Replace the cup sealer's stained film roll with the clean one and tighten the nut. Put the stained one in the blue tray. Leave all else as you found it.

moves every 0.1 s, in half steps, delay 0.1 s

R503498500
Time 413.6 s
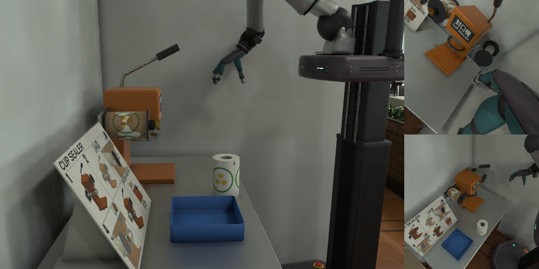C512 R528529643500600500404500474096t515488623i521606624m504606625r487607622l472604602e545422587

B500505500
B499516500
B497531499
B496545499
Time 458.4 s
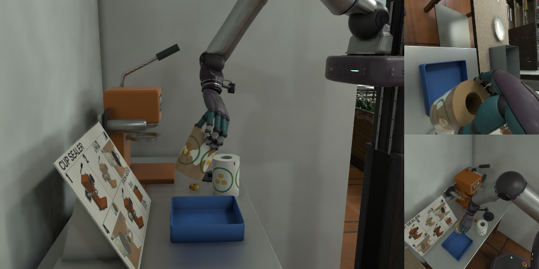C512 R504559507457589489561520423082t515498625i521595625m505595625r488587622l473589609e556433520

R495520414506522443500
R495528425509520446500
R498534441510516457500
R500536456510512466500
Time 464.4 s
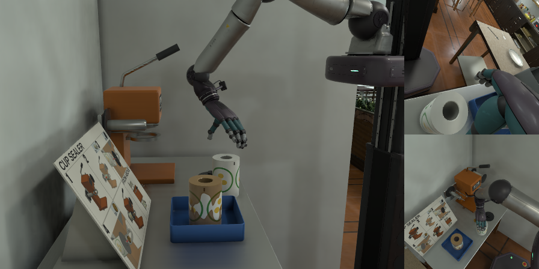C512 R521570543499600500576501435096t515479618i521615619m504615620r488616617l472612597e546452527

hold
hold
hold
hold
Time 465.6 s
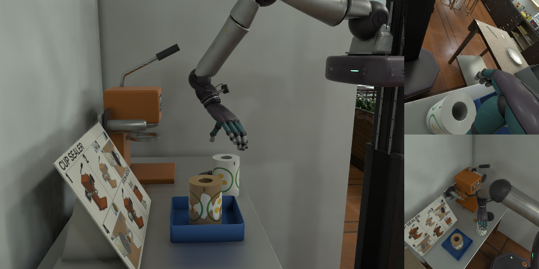C512 R522572546500600500574500433096t515479618i521615619m504615620r488616617l472612597e545454529

R500510500
R499524501
R497542500
R496556502
R496560502
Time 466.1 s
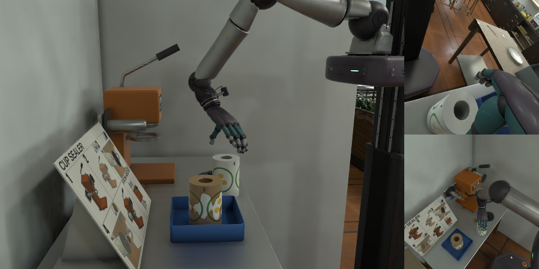C512 R521576546500600500574500433096t515479618i521615619m504615620r488616617l472612597e544457530

R496558502
R499548501
R501538501
R504522501
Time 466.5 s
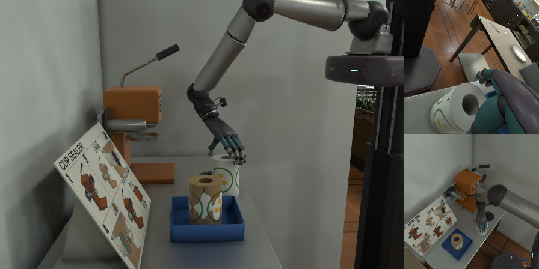C512 R520585546500600500574499433096t515479618i521615619m504615620r488616617l472612597e542465531

R504510501
hold
hold
R501500501
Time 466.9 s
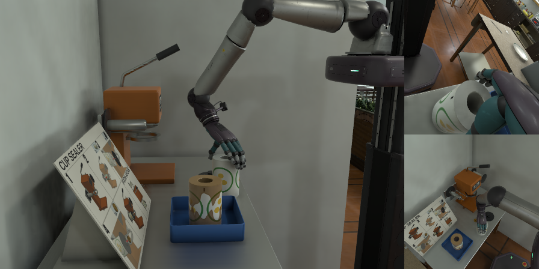C512 R521588546500600500574500433096t515479618i521615619m504615620r488616617l472612597e542468532

hold
Rt500510505i500490506m500488505r500488505l500485509
Rt500511506
Rt500511505i500488505m500489504r500488504l500487507
Rt500510503i500488503m500491502r500490501l500490504
Rt500510501i500501499m500487500r500487500l500494502
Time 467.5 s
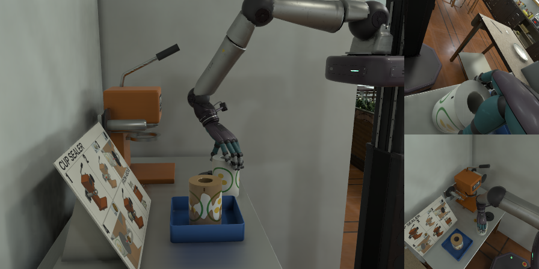C512 R521588546500600500574500433096t515488623i521606624m504604625r488604621l473594607e542468532

Rt500502500i500505499m500488500r500488500l500495501
Rt500496499i500502500m500499500r500494500l499501499
Rt500525502i500481503m500495500r500499500l499509497
Rt502554497i499467503m500490500r500503500
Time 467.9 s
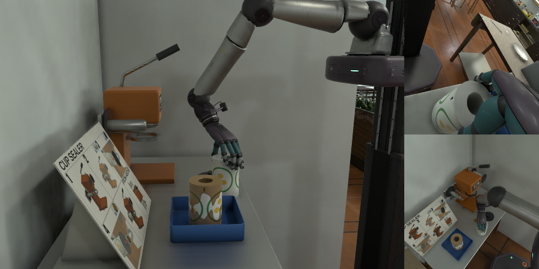C512 R521588546500600500574500433095t515492623i521607624m504596625r488592621l473584611e542468532

Rt504571486i499462500m500482499r500501500
R501494499t504566486m501480499r500492500e500496503
R501488499t504564484i499464499m501477498r501488500l500501500e501490501
R501472499e501478501
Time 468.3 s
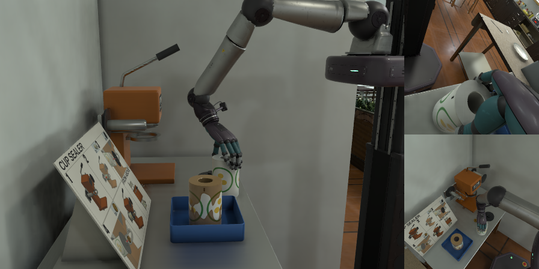C512 R520588546500600500574500433082t515500625i522598625m503597625r487594621l473592608e542468532

R499454501r501489500e506462497
R500438503
R503430503
R501434501
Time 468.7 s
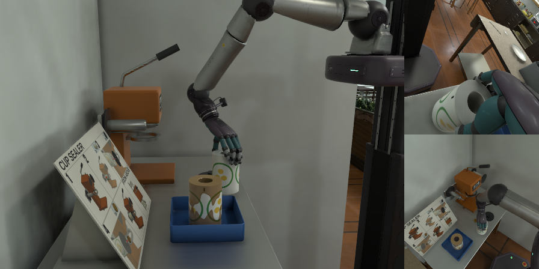C512 R520583546500600500574500433082t516500625i522597625m504597625r487592621l473593608e543463532

R500446500
R500464500
hold
hold
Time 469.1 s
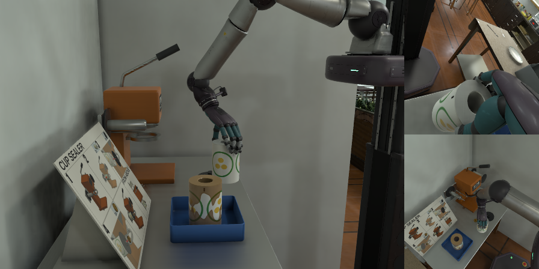C512 R520574546500600500574500433082t516500625i522597625m504597625r487592621l473593608e544456530

hold
R501494501
Ri497464499r502489500
hold
R501490501500500506500
R503486503500500511500
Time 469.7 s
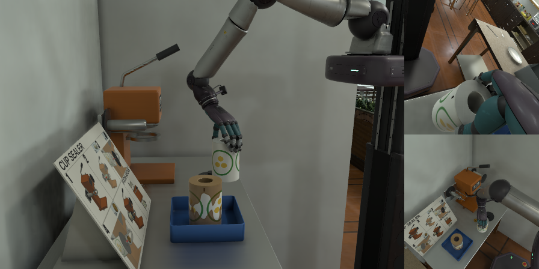C512 R520574546500600500574500433082t516500625i522597625m504597625r487592621l473593608e544456530

R502478504499498521500
R500472506500498530500
R496466507499496543500
R495464509499494551500
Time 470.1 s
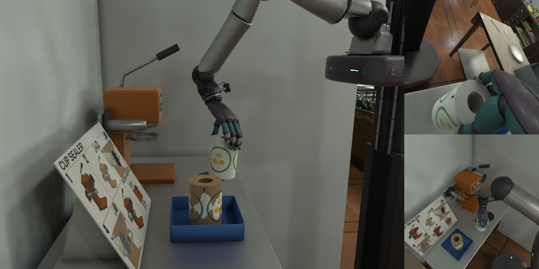C512 R519571547488599500574509434082t516501625i522598625m504597625r487592621l473593608e546450530

R489464512500492557500
R486466515501492561500t501563484r503489500
R484470515503492562500
R484476515505490562500
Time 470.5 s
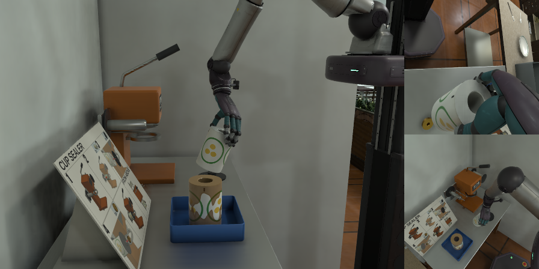C512 R516566548457590498570532436082t517501625i522598625m504597625r487592621l473593608e551437532

R482480513507490561500
R481484515507490558500
R481486515507490558500
R481490512507490555500
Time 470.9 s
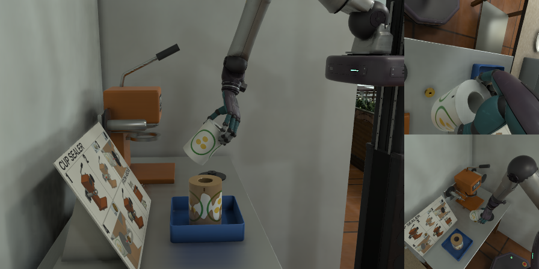C512 R511563550430571497558556441082t517501625i522598625m504597625r487592622l473593608e554428540

R481490509508490556500
R478492507508492556500t499563484m501476498r503489500
R475492507510492560500
R469494510511492562500
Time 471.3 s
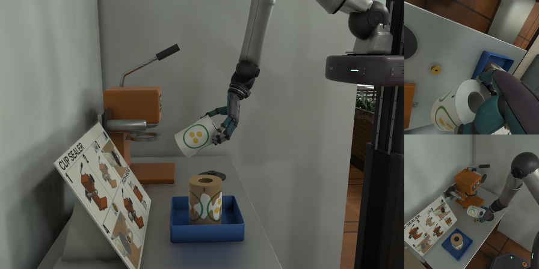C512 R506561551412547496541573445082t517501625i522598625m504598626r487592622l473593608e554429548

R467494513511492562500
R465492511511492559500
R468490508509494552500
R472490504507496542500
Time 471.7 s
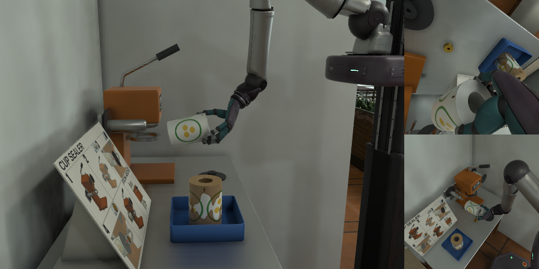C512 R501559553402517494518585451082t516501625i522598625m504598626r487593622l473593608e549438546

R477492501505496529500
R484494499502498518500
R490494499
hold
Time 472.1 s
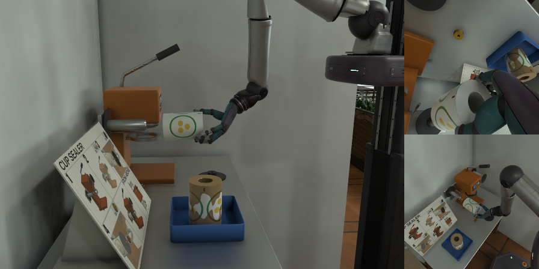C512 R497558553400502492505588454082t516501625i522598625m504598626r487593622l473593608e546445546

R500496500499500504500
hold
hold
hold
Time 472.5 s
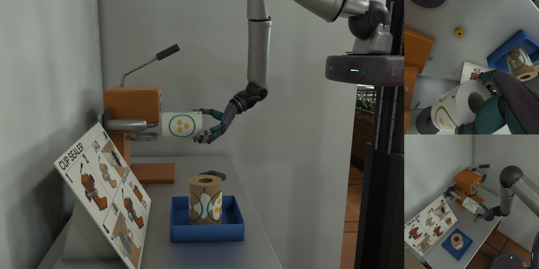C512 R496558553400501492504588453082t516501625i522598625m504598626r487593622l473593608e545446546

R496496504500496506500
R489494509500494506500
R474492511500492508500
R459492509499490507500
R448492504t499562484i496464499r504488500e499504513
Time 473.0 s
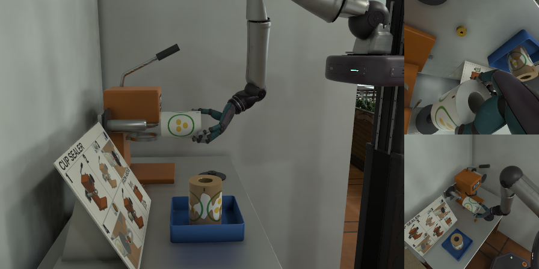C512 R494558554401499490504589454082t516501625i522598625m504598626r487593622l473593608e545447547

R443492500
R448492498
R455494496
R467496497500500503500
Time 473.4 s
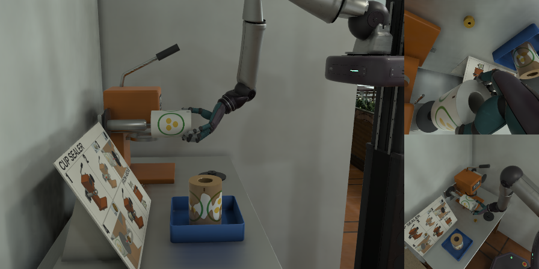C512 R485557554401497487504588453082t515501625i522598625m504598626r487593622l473593608e545447548

R479498497
hold
R496496499
hold
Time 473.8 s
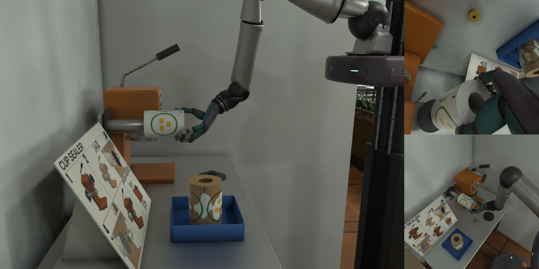C512 R481557553401497486504588453082t515501625i522598625m504598626r487593622l473593608e545448548

hold
hold
R490496499
R477496498
R456496498
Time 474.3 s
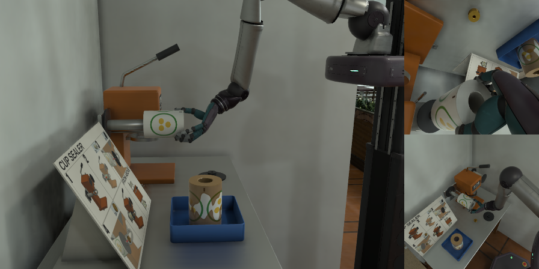C512 R480557553401497486504588454082t515502625i522598625m504598626r487593622l473593608e545448548

R439496495
R429494494
R423494495
R422494496
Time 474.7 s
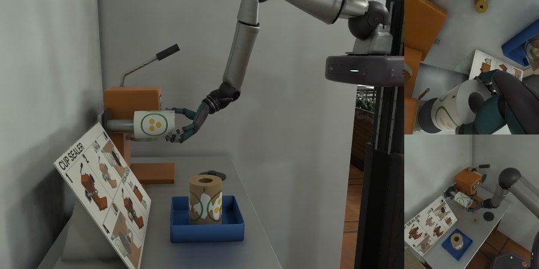C512 R472557552401497486504588454082t515502625i522598625m504598626r487593622l473593608e544450547

R422496499
R428496499
R436498501e493528510
R450498501
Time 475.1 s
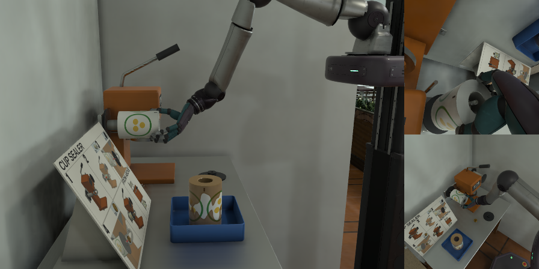C512 R459557551401497486504588453082t515502625i522599625m504598626r487593622l473593608e543454547

R465498500
R477496501t501561484m501474497r505488500
R486496501
hold
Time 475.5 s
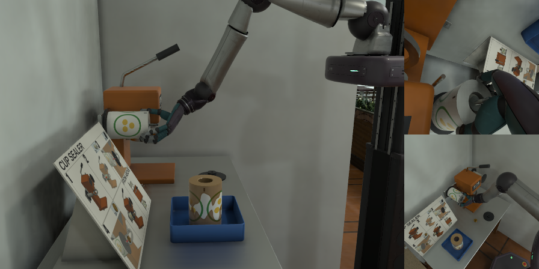C512 R452558551401497486504588454082t514502625i522598625m504598626r487594622l473593608e542457548

hold
hold
R500498503500500500500t500548492i497472501m501480499r502491500
Rt500517500i498491501m500493500r501497500
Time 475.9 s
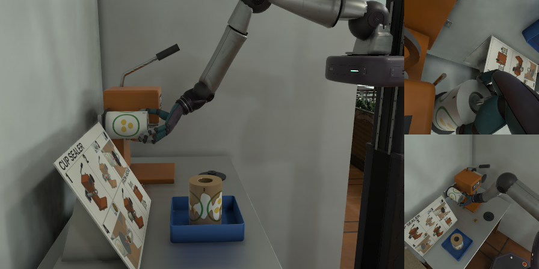C512 R451558551401497486504588454082t514502625i522598625m504598625r488594622l473593608e542457548

Rt500499500i500501500m500501500r500501500l500501500
Rt500497500i500503500m500503500r501503500l500503499
R503498503t500495500i500504500m500504500r501505500l500505498
R504498504t500483496i499513495m500516494r501516497l500514492
